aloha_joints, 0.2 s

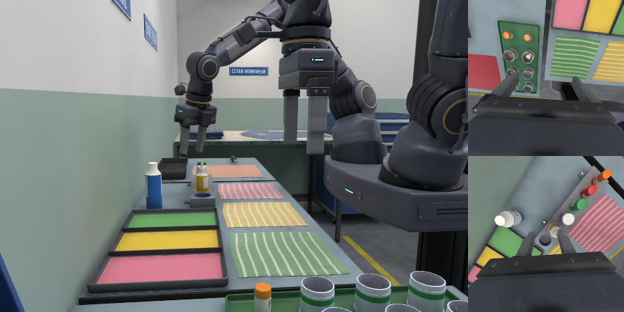R joints -26 45 -15 85 -24 53 76, 553 -126 156, 14 -15 -98, -73 -68 0, 47. L joints -6 8 -19 106 -19 63 -5, 387 339 233, 0 0 -100, 0 -100 0, 110. Torso joints 531. Base. Camera 539 829 291, -11 -98 -16, -99 11 0
[-0.097, 0.142, -0.338, 1.842, -0.330, 1.104, -0.096, 1.00, -0.459, 0.779, -0.269, 1.480, -0.424, 0.931, 1.325, 0.43, 0.531, 0.000, 0.000, 0.000]

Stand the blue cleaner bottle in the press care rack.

[-0.097, 0.141, -0.338, 1.843, -0.330, 1.104, -0.096, 1.00, -0.418, 0.810, -0.221, 1.415, -0.438, 0.934, 1.179, 0.47, 0.531, 0.000, 0.000, 0.000]
